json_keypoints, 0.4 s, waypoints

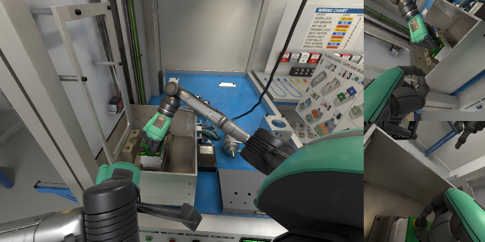R 490 -236 980, 19 11 -98, -50 87 0, 8, tips 16 31 125, 16 63 125, 7 45 63, -10 42 56, -22 42 51. L 319 -63 1072, 26 25 -93, -83 55 -9, 0, tips 33 -78 95, 29 -110 121, 5 -40 64, -10 -37 59, -22 -38 54. Base. Head -36 36. Camera 83 -51 1437, 65 -47 -60, -58 -81 2
{"right": {"points": [467.2, -249.2, 1097.0, 496.7, -247.9, 979.9, 482.9, -224.0, 980.0], "thumb": [15.7, 31.3, 124.6], "index": [16.2, 63.3, 125.4], "middle": [6.7, 44.5, 63.2], "ring": [-9.9, 42.1, 56.0], "little": [-21.9, 41.5, 51.4]}, "left": {"points": [287.7, -92.3, 1184.4, 310.9, -57.2, 1071.6, 327.6, -68.2, 1073.4], "thumb": [32.6, -77.6, 94.6], "index": [28.7, -109.6, 121.3], "middle": [5.4, -40.3, 64.3], "ring": [-9.7, -37.4, 58.9], "little": [-22.2, -37.8, 54.0]}, "base": [0.0, 0.0, 0.000], "head": [-0.621, 0.620]}

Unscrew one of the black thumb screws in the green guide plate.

{"right": {"points": [469.8, -253.5, 1096.4, 496.8, -242.2, 979.6, 483.1, -227.6, 979.6], "thumb": [16.3, 48.2, 119.1], "index": [18.1, 48.2, 120.5], "middle": [6.7, 44.6, 63.1], "ring": [-10.0, 41.5, 57.3], "little": [-21.3, 40.9, 52.0]}, "left": {"points": [288.3, -92.1, 1184.5, 311.0, -57.2, 1071.5, 327.6, -68.2, 1073.2], "thumb": [32.8, -77.9, 95.0], "index": [29.3, -109.0, 121.3], "middle": [5.4, -40.3, 64.2], "ring": [-9.5, -37.6, 59.6], "little": [-22.1, -37.8, 54.0]}, "base": [0.0, -0.3, 0.000]}
